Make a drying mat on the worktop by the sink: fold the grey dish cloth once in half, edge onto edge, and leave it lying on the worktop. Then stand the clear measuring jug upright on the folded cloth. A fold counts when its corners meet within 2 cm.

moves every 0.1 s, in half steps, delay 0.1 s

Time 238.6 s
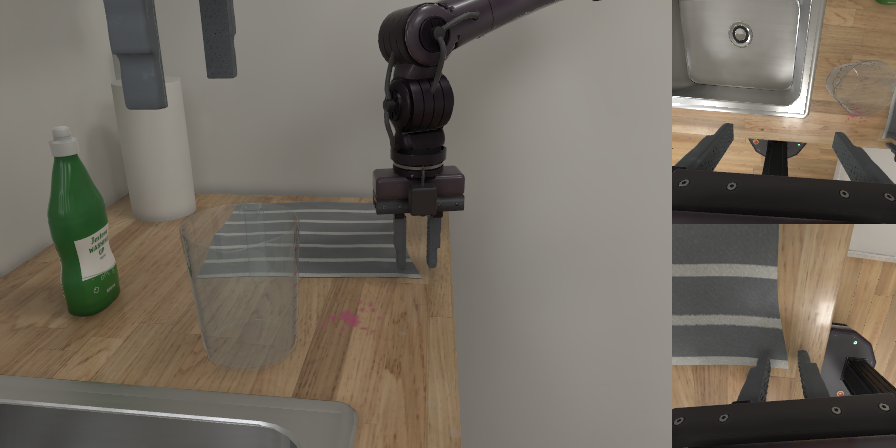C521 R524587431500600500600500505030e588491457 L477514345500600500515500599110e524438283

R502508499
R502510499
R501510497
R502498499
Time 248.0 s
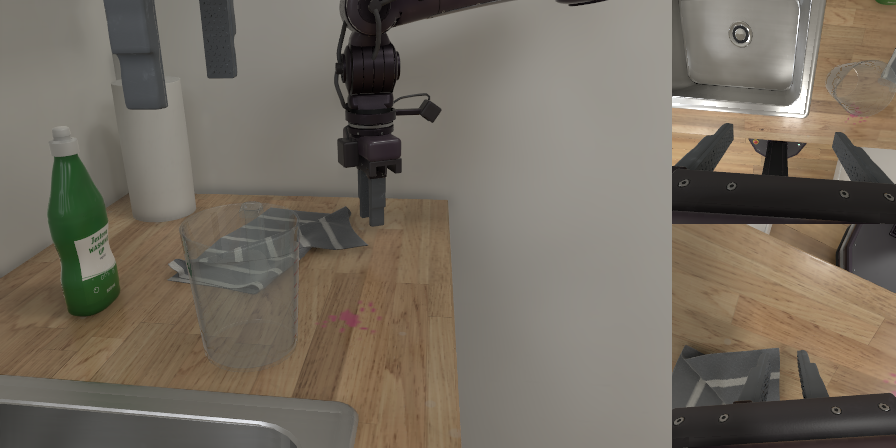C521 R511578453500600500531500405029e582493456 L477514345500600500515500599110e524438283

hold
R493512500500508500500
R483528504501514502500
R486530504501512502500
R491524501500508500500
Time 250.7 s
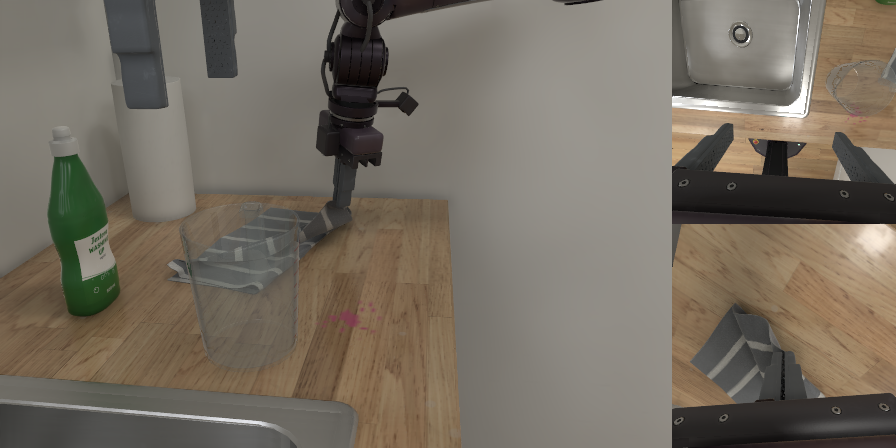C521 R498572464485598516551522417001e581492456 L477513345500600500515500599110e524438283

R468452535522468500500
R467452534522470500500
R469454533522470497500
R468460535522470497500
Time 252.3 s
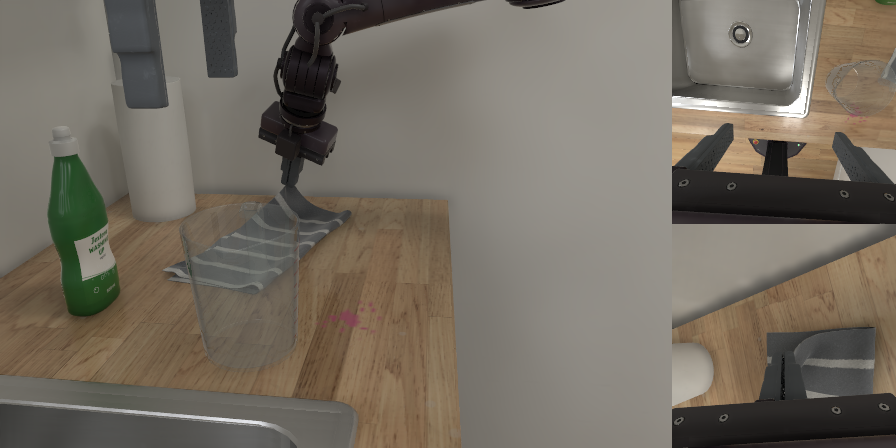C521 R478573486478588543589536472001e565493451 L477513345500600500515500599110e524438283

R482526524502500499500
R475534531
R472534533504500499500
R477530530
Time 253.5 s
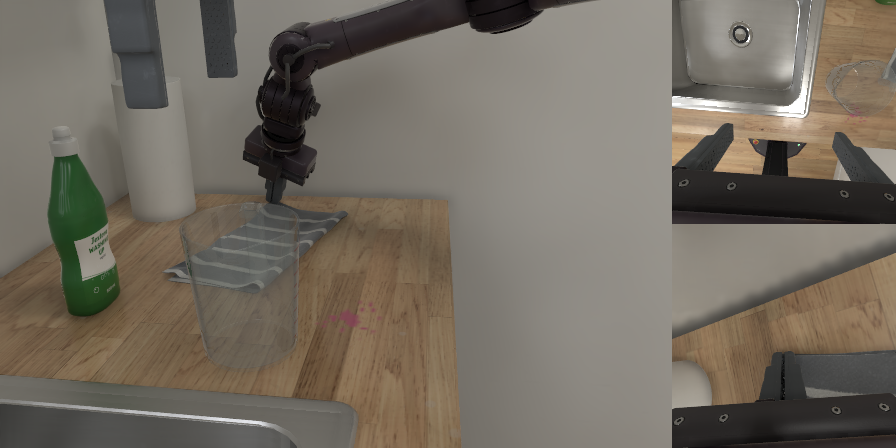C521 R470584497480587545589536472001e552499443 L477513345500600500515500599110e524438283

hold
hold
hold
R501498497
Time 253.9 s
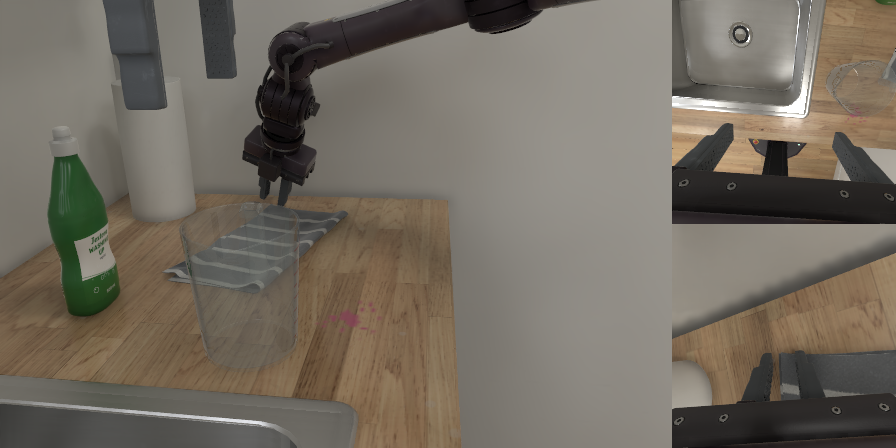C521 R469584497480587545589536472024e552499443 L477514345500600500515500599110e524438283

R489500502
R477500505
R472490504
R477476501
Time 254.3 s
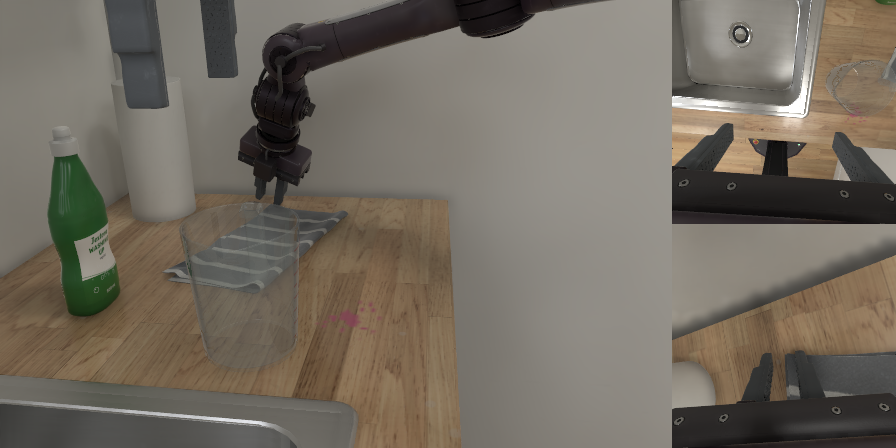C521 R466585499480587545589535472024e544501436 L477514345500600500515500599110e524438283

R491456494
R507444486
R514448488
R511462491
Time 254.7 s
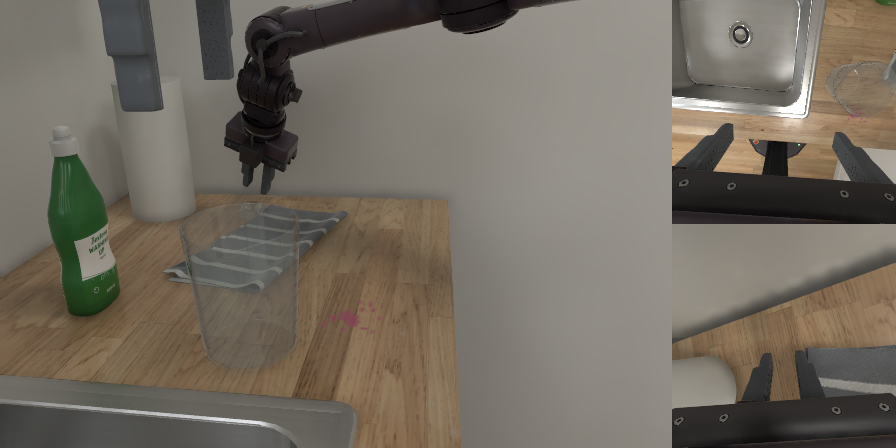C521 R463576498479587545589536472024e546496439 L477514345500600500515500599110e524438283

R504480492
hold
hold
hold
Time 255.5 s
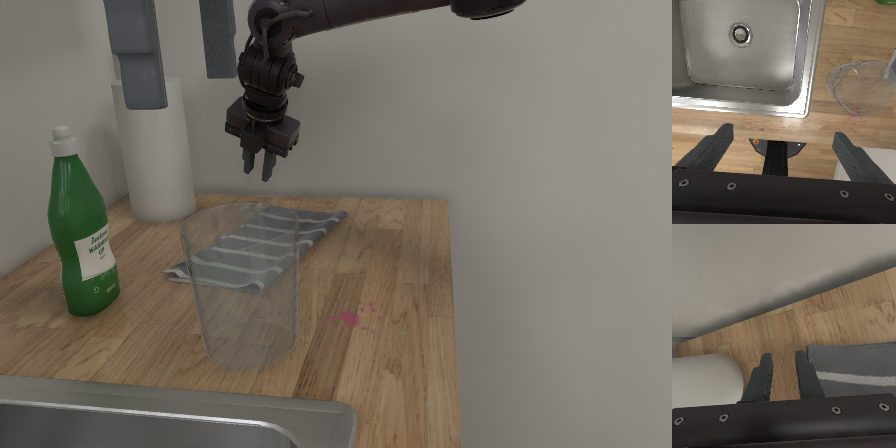C521 R464573497480587545589536472024e546495439 L477513345500600500515500599110e524438283

hold
hold
R507490478498500501500
R511482459496500505505
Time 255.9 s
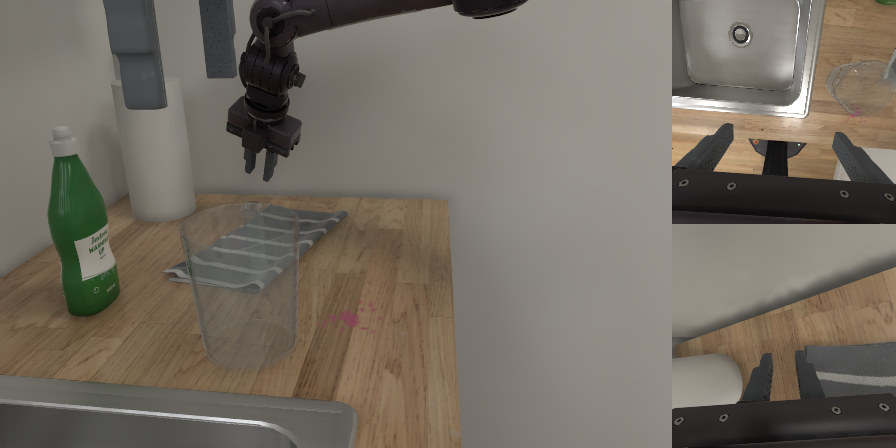C521 R464572497480587545589536472024e548494441 L477514345500600500515500599110e524438283

R517472438491502508500
R519464420489502509509e540480528
R519460406488500510500
R519460401485500510504
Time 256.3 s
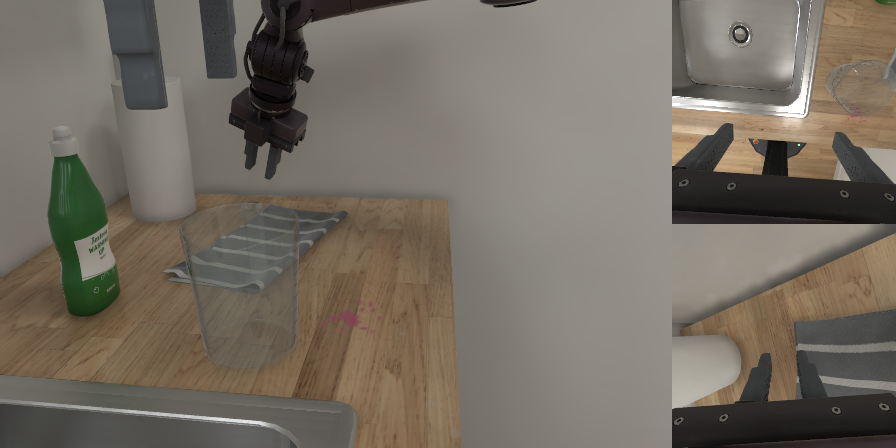C521 R467566482474588540587539469033e560491449 L477514345500600500515500599110e524438283

R519458401485500510500
R518460400485500510504
R518460400486500512500
R520460400486500512504
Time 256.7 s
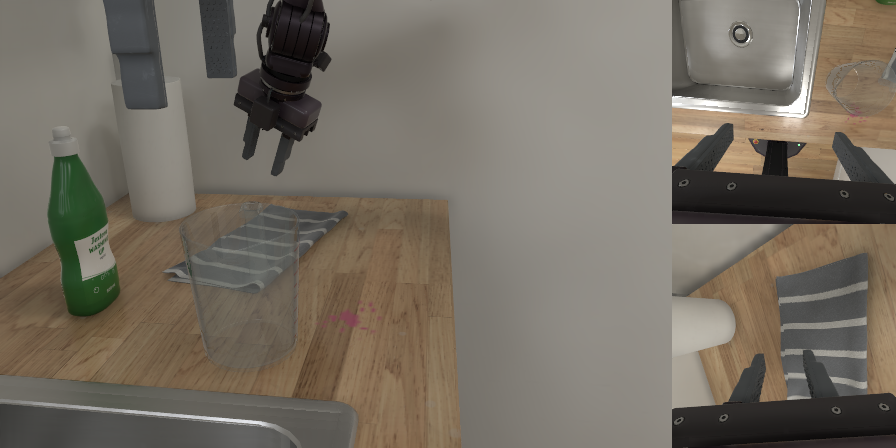C521 R471558461467589530583543465041e568489452 L477514345500600500515500599110e524439283

R519462399485500510500
R517466395484500508500
R518474392477498505500e502494499
R521482390471496500500e494492499
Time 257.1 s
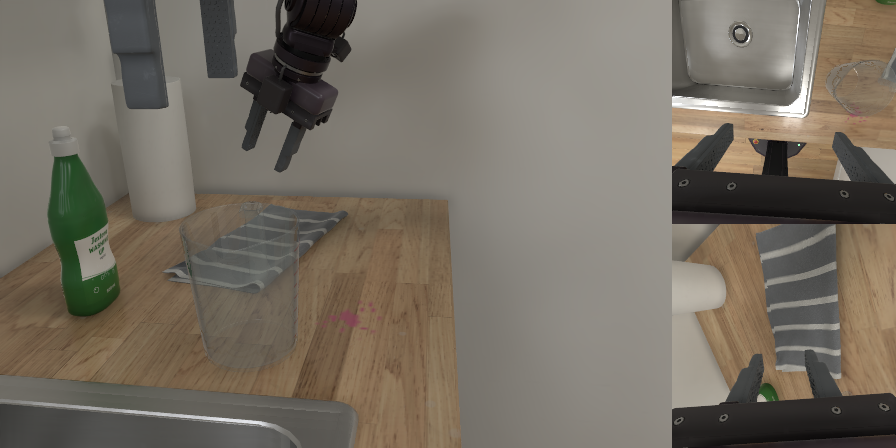C521 R475550439460589520580545460045e571488453 L477513345500600500515500599110e524438283

R522488387467494498500
R520494386465494494500
R519496384462494494500
R521498383463492495500
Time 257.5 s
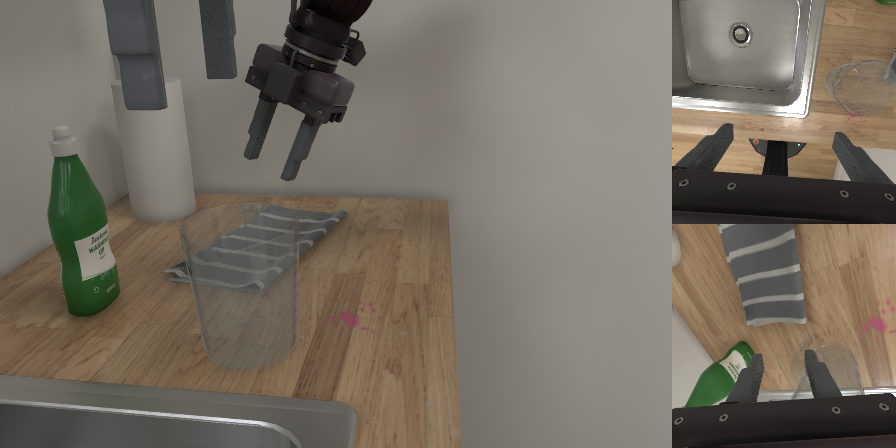C521 R479548415461592496582532453045e570489453 L477514345500600500515500599110e523438283

R522496385465492494500
R522496387465494494500e488506496
R520496396466494496500
R518496407471494495500
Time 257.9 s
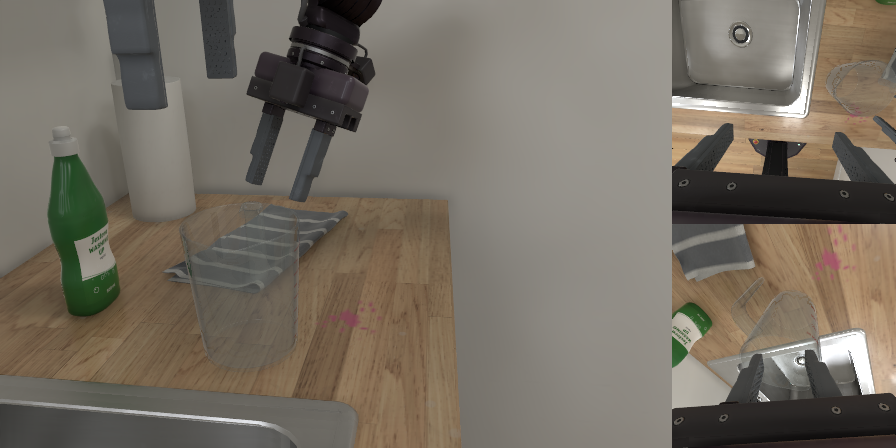C521 R484548391466589471585517451045e569491452 L477514345500600500515500599110e524438283

R514496433479494497500
R508496458486496497500
R504498481
hold
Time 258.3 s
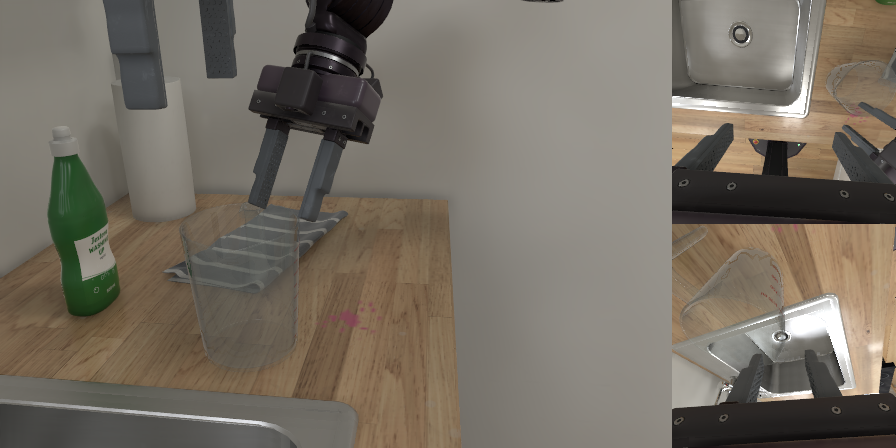C521 R486547378469585457587507452045e567492452 L477514345500600500515500599110e524438283

hold
hold
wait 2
R499500498
R496500498
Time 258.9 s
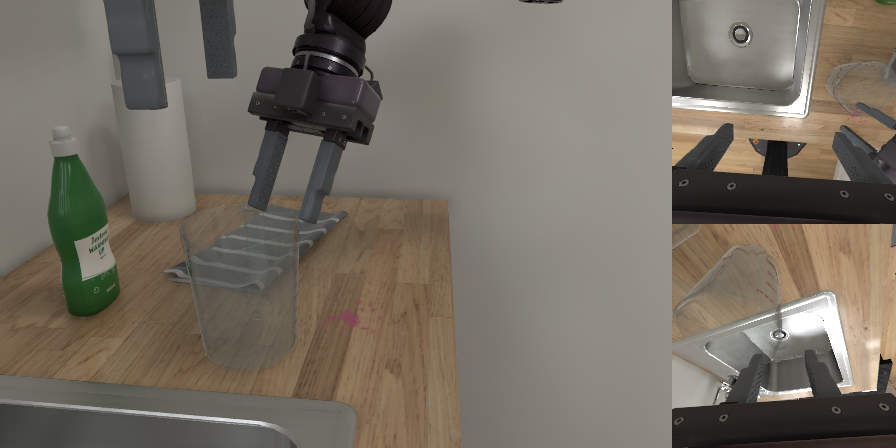C521 R486547378469585457587507452045e567492452 L477514345500600500515500599110e524438283

hold
hold
hold
R508518502
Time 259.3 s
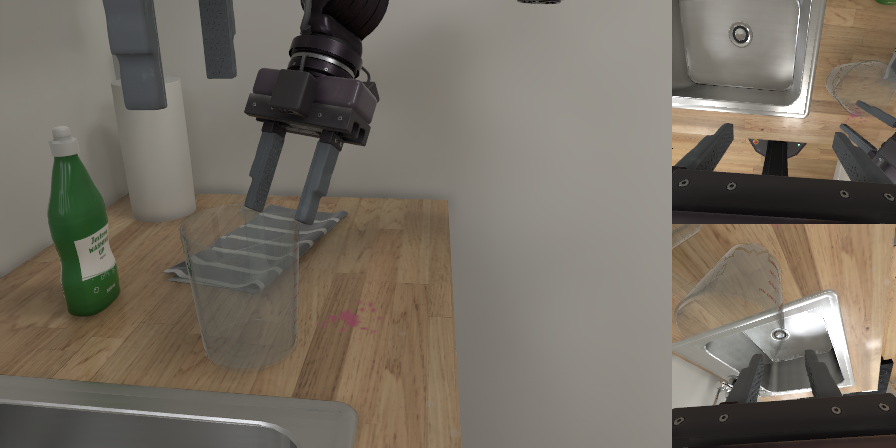C521 R485548378469585457587507452045e567492452 L477514345500600500515500599110e524438283

R513538508499500503491
R510548508
R505548504500500500482
R503544501500500500500
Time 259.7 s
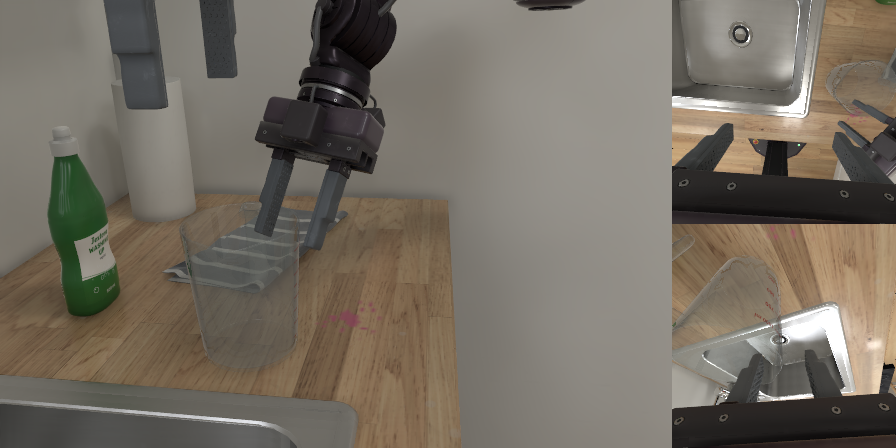C521 R487557380469584457587508452045e570496453 L477513345500600500515500599110e524438283

R502536496
R502520496
hold
hold
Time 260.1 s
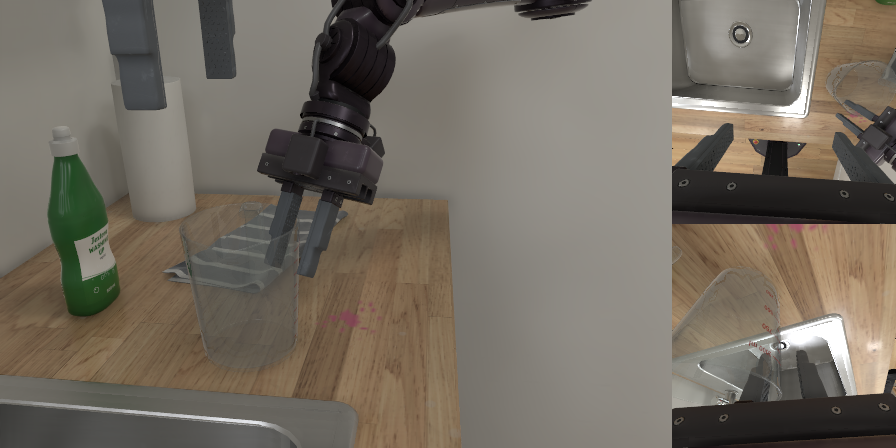C521 R487562380468584457587508452027e570497452 L477514345500600500515500599110e524438283

R503498498500500500473
hold
hold
hold
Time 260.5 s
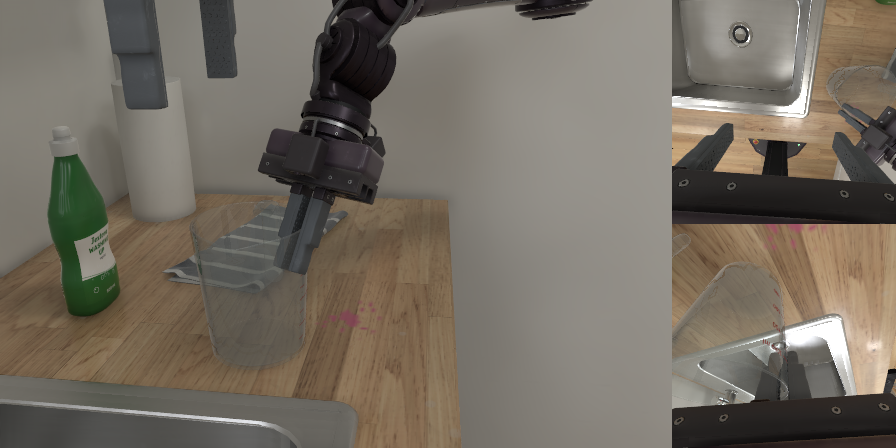C521 R487562380469584456587508452007e570497453 L477514345500600500515500599110e524438283

hold
hold
R502476503
R501456512
R499448532
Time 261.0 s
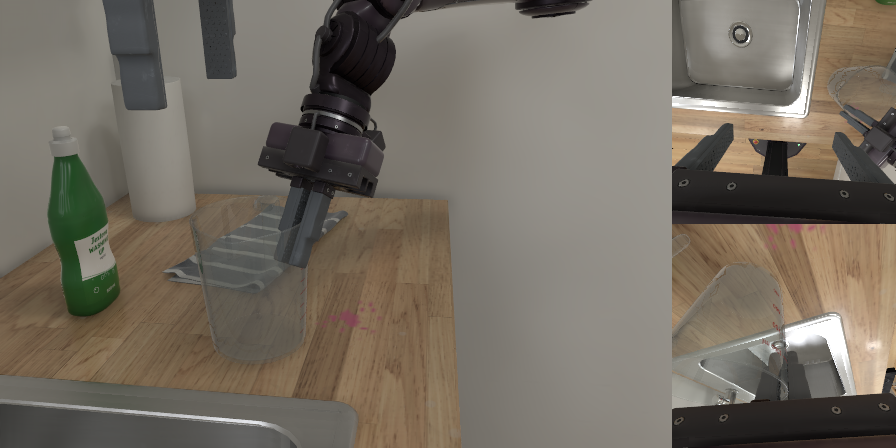C521 R487558382469584456587507452007e571496453 L477514345500600500515500599110e524438283

R498454554
R496472577
R495488594e525488510
R493496603e522490507
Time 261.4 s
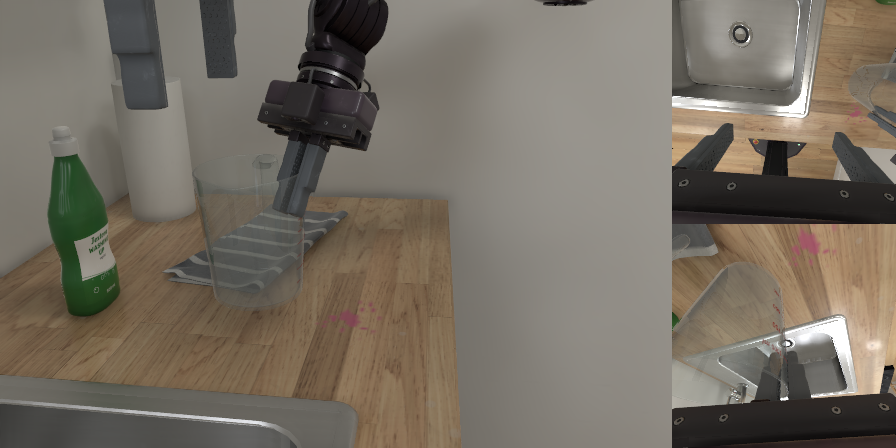C521 R486552398469584456587507452007e577493455 L477514345500600500515500599110e524438283

R495498604e518494505
R495500601e508494504
R495500601
R495502601
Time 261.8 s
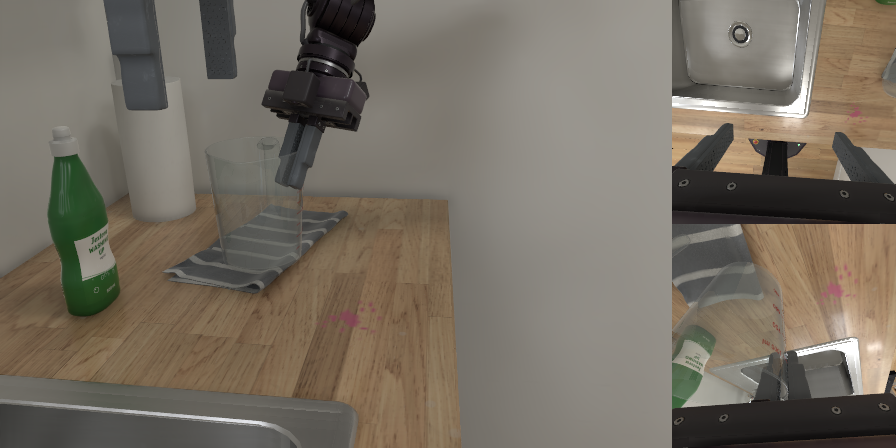C521 R484552422469584456587507452007e581491456 L477514345500600500515500599110e524438283

R497506600
R495506594
R496506584
R499504563
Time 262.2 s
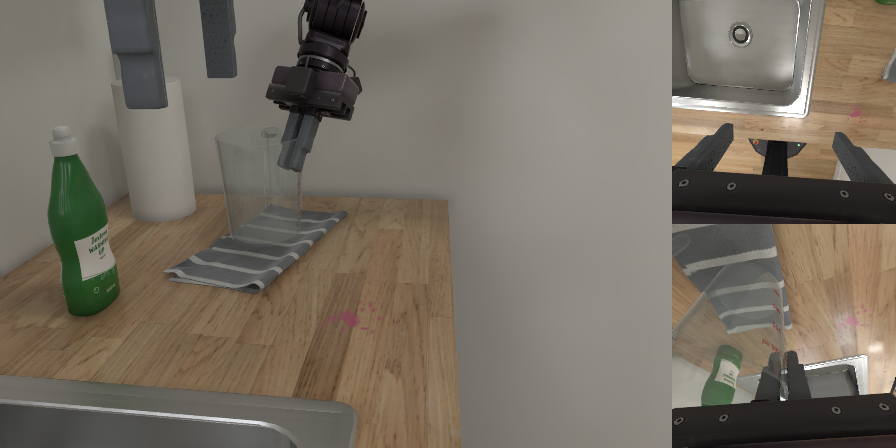C521 R482554443469584456587507452007e577491455 L477514345500600500515500599110e524438283

R499500539
R501498516
R501496502
hold
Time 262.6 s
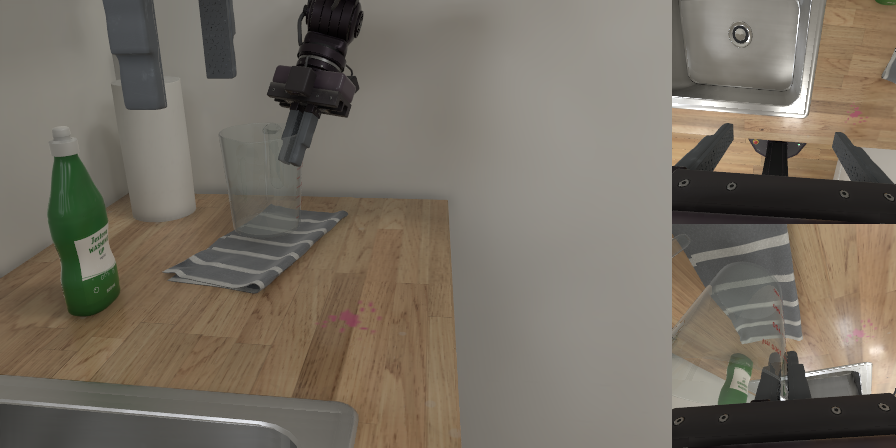C521 R482555449469584456587508452007e575491454 L477514345500600500515500599110e524438283

hold
R503508498
R503518498
R503520498
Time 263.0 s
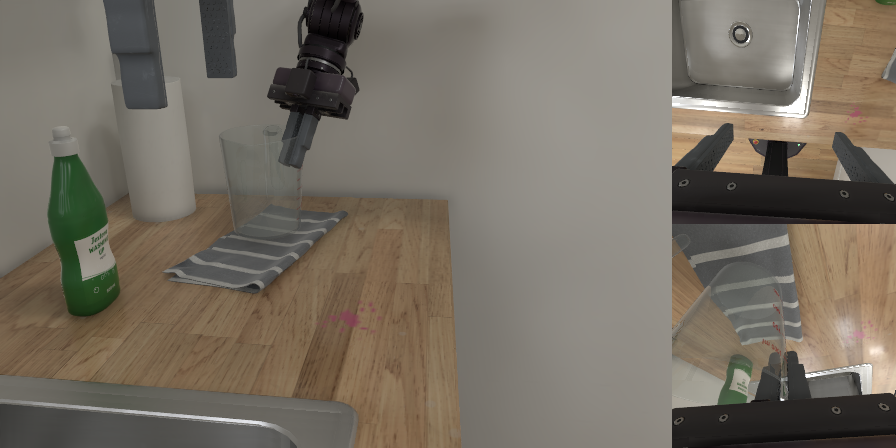C521 R482557449469584456587507452007e575492454 L477514345500600500515500599110e524438283

R502518496
R502518496
R503516498
R503510498
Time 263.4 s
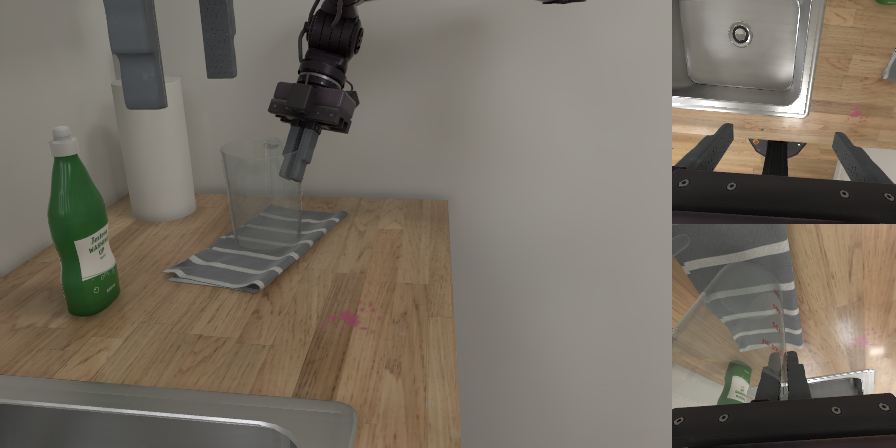C521 R482561449469584456587507452007e575493454 L477514345500600500515500599110e524438283

hold
hold
R503498498500500500526
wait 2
R502498496
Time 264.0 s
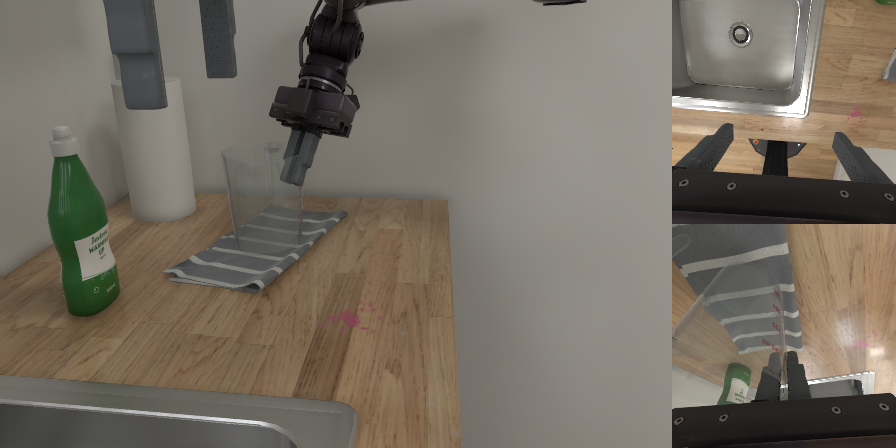C521 R482562449469584456587507452008e575493454 L477514345500600500515500599110e524438283

hold
hold
R503494498
R504476499
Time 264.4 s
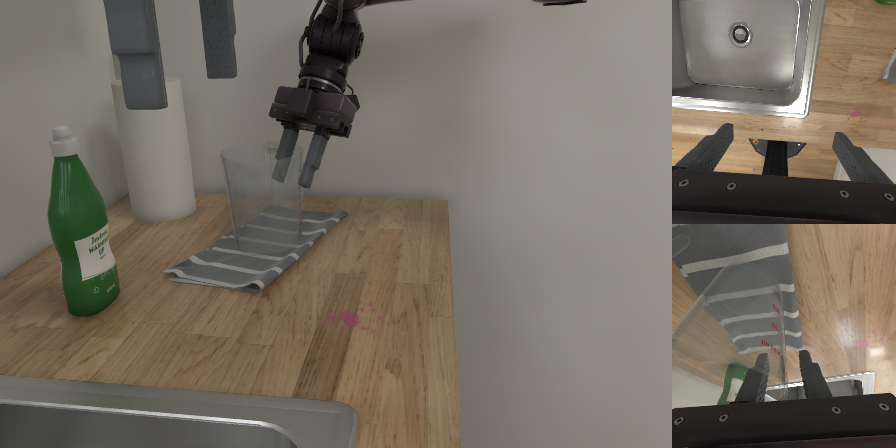C521 R482562449469584456587507452033e575493454 L477514345500600500515500599110e524438283

R507456503
R509438503e496476498
R513426501501500502500e505466504
R522422493507500507500
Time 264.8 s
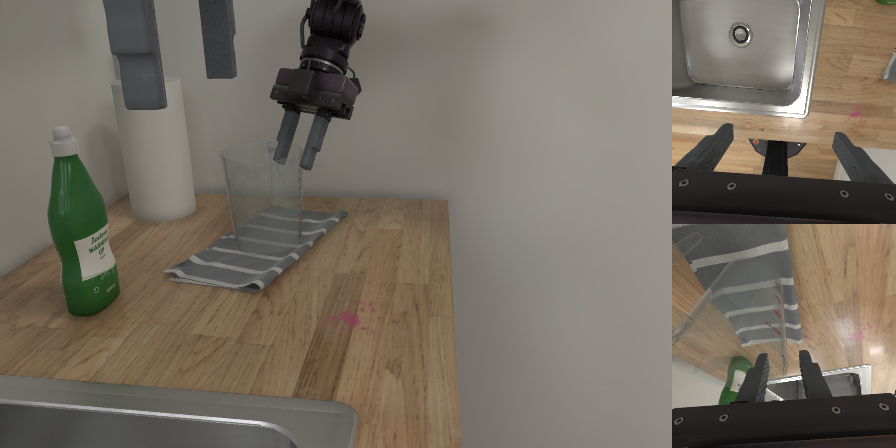C521 R483549450468584457587508452033e577488455 L477514345500600500515500599110e524438283

R531428485512500514500
R529442483510500515500
R522458486508500512500
R511478491504498507500
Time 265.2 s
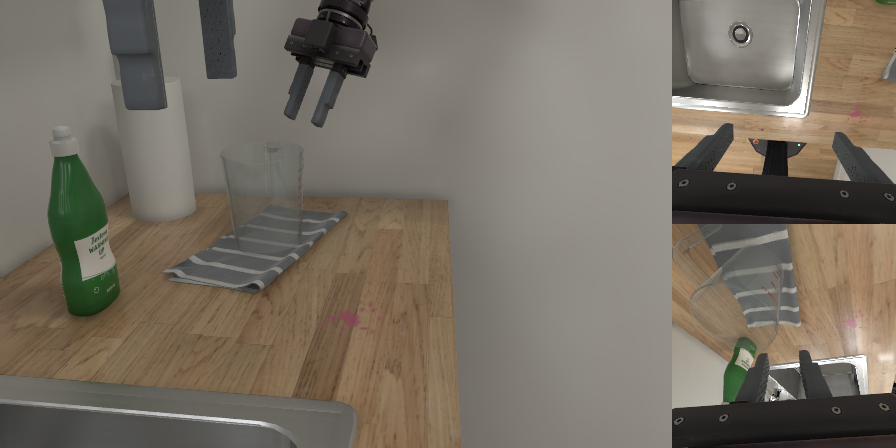C521 R489538448460584463586519452033e589487457 L477513345500600500515500599110e524438283

R503494493
hold
hold
hold
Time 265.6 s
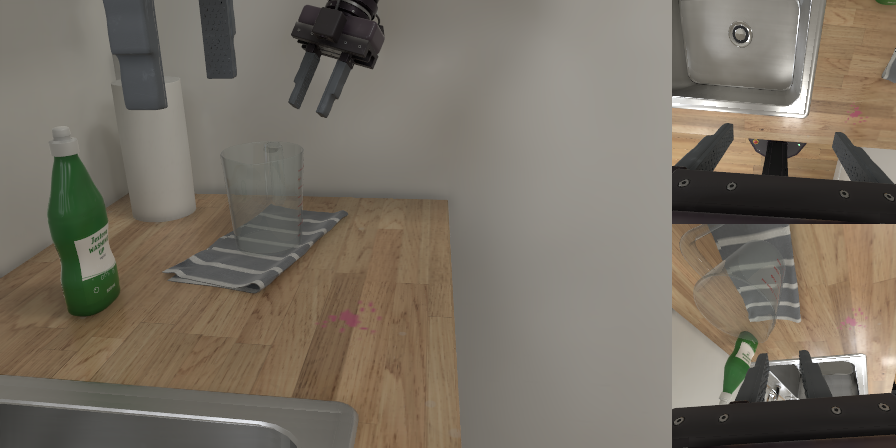C521 R489536447459584463586521453033e590487457 L477514345500600500515500599110e524438283

hold
hold
hold
hold
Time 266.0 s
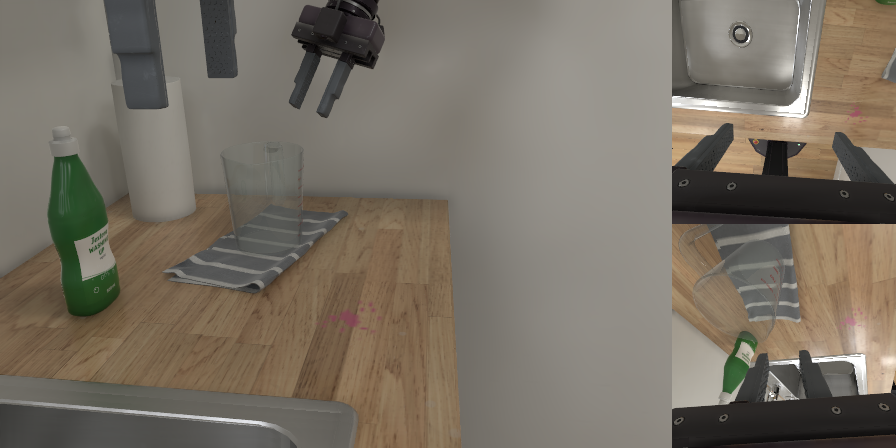C521 R489536447459584463586521453033e590487457 L477513345500600500515500599110e524438283

hold
hold
hold
hold
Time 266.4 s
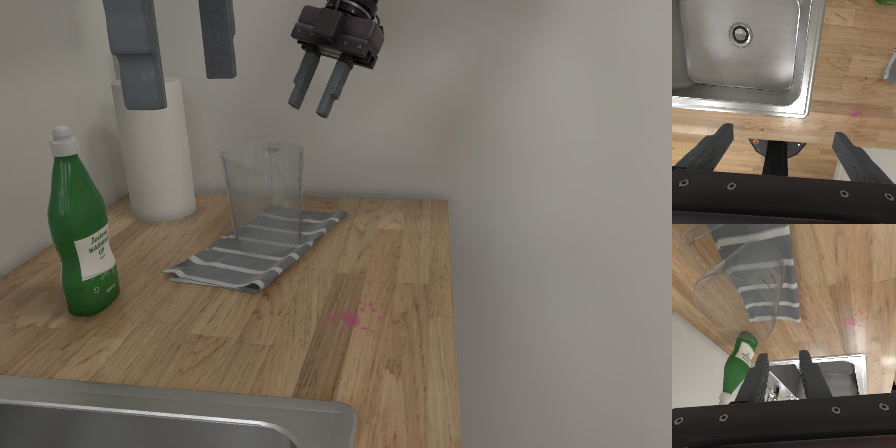C521 R489536447459584463586521453033e590487457 L477514345500600500515500599110e524438283

hold
hold
hold
hold
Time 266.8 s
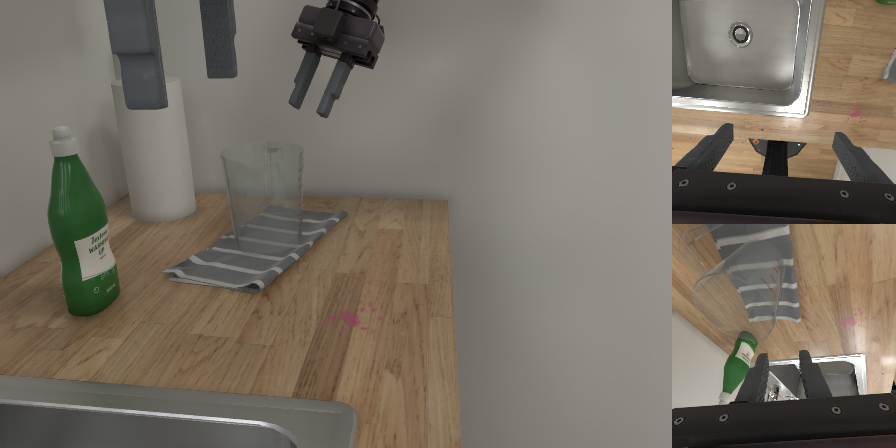C521 R489536447459584463586521453033e590487457 L477514345500600500515500599110e524438283

done
